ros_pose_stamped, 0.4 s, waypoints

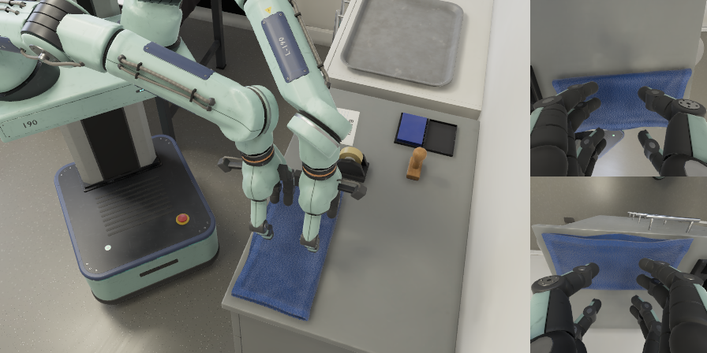R 688 227 238, 11 14 -98, -71 71 3, 65, tips 0 -44 177, 15 43 178, -15 43 178. L 755 294 239, 5 7 -100, 71 -71 -1, 65, tips 0 44 176, 15 -43 178, -15 -43 178. Camera 1215 -55 1094, -57 28 -78, 44 90 0
right_pose: {position: {x: 0.6883, y: 0.2266, z: 0.2384}, orientation: {x: -0.381, y: 0.920, z: 0.046, w: 0.077}}
right_gripper: {position: 0.0649}
right_thumb: {thumb_x: 0.0000, thumb_y: -0.0445, thumb_z: 0.1769}
right_index: {index_x: 0.0152, index_y: 0.0429, index_z: 0.1782}
right_middle: {middle_x: -0.0152, middle_y: 0.0429, middle_z: 0.1778}
left_pose: {position: {x: 0.7553, y: 0.2939, z: 0.2391}, orientation: {x: -0.923, y: -0.381, z: -0.036, w: 0.021}}
left_gripper: {position: 0.0646}
left_thumb: {thumb_x: 0.0000, thumb_y: 0.0442, thumb_z: 0.1765}
left_index: {index_x: 0.0152, index_y: -0.0430, index_z: 0.1780}
left_middle: {middle_x: -0.0152, middle_y: -0.0427, middle_z: 0.1780}

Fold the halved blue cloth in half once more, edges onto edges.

right_pose: {position: {x: 0.6872, y: 0.2256, z: 0.1813}, orientation: {x: -0.387, y: 0.918, z: 0.046, w: 0.076}}
right_gripper: {position: 0.0652}
right_index: {index_x: 0.0152, index_y: 0.0435, index_z: 0.1782}
right_middle: {middle_x: -0.0152, middle_y: 0.0432, middle_z: 0.1778}
left_pose: {position: {x: 0.7536, y: 0.2942, z: 0.1818}, orientation: {x: -0.921, y: -0.387, z: -0.036, w: 0.021}}
left_gripper: {position: 0.0649}
left_thumb: {thumb_x: 0.0000, thumb_y: 0.0446, thumb_z: 0.1765}
left_index: {index_x: 0.0152, index_y: -0.0426, index_z: 0.1780}
left_middle: {middle_x: -0.0152, middle_y: -0.0431, middle_z: 0.1782}
